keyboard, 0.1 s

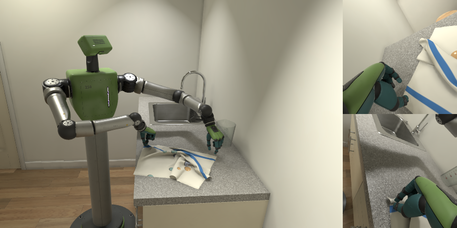R -121 678 1266, 1 100 1, 63 -1 78, 0, tips 16 38 125, 19 51 126, 6 45 63, -10 43 56, -22 42 51. L 256 640 1146, 1 100 0, -52 0 85, 20, tips 15 -22 125, 15 -71 125, 7 -43 74, -10 -40 66, -21 -39 60. Camera 701, 2 36 93, 100 -4 0

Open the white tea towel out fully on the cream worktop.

L> f9 w4 x1
